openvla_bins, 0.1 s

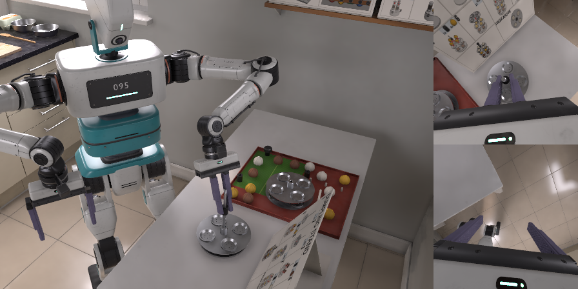R -417 230 1107, -2 83 56, -89 24 -38, 128. L 25 195 1209, 17 96 20, -90 24 -37, 21. Base. Camera 1758, 2 -83 -56

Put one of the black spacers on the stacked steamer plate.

128 128 128 128 128 128 255 128 134 133 127 127 127 33 128 128 128
